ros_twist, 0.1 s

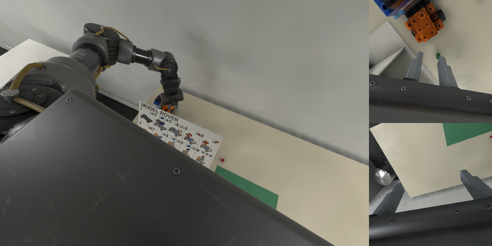R 358 -478 549, 0 0 -100, 0 100 0, 110. L 474 340 127, 0 0 -100, 78 -63 0, 29. Base. Head 32 62. Camera 105 34 831, 40 25 -88, 53 -85 0

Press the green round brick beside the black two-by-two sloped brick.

right_twist: {linear: {x: 0.000, y: 0.000, z: 0.000}, angular: {x: 0.00, y: 0.00, z: 0.00}}
right_gripper: {position: 0.110}
left_twist: {linear: {x: -0.002, y: -0.118, z: -0.163}, angular: {x: 0.02, y: 0.00, z: -0.87}}
left_gripper: {position: 0.029}
cmd_vel: {linear: {x: 0.000, y: 0.000}, angular: {z: 0.00}}
head: {pan: 0.00, tilt: 0.00}
